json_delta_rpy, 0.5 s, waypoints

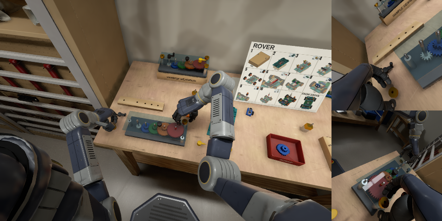R 476 7 83, 0 0 -100, -34 94 0, 34, tips 14 22 124, 24 71 125, 6 71 126, -10 40 66, -22 39 60. L 412 346 33, 0 0 -100, -100 1 0, 34, tips 15 -23 125, 24 -71 125, 6 -72 126, -10 -40 66, -21 -39 60. Base. Head 12 55. Camera 104 16 685, 56 12 -82, 21 -98 0

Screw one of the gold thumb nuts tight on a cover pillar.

{"right": {"position": {"x": 0.1, "y": 0.1, "z": -0.3}, "rotation": {"roll": 0.0, "pitch": 0.0, "yaw": -0.2}, "grip": 0.20, "thumb": {"thumb_x": 0.7, "thumb_y": 7.6, "thumb_z": 0.0}, "index": {"index_x": 0.0, "index_y": -8.3, "index_z": 0.0}, "middle": {"middle_x": 0.0, "middle_y": -7.8, "middle_z": 0.1}, "ring": {"ring_x": 0.0, "ring_y": 0.0, "ring_z": 0.1}, "little": {"little_x": 0.1, "little_y": 0.0, "little_z": 0.1}}, "left": {"position": {"x": 0.1, "y": -0.2, "z": -0.1}, "thumb": {"thumb_x": 0.2, "thumb_y": -0.1, "thumb_z": 0.0}, "index": {"index_x": 0.0, "index_y": -0.1, "index_z": 0.0}, "middle": {"middle_x": 0.0, "middle_y": 0.2, "middle_z": 0.2}, "ring": {"ring_x": 0.0, "ring_y": 0.0, "ring_z": 0.1}, "little": {"little_x": 0.1, "little_y": 0.0, "little_z": 0.1}}, "base": {"forward": 0.1, "left": 0.0, "turn_left": 0.0}, "head": {"pan": -0.1, "tilt": -0.1}}
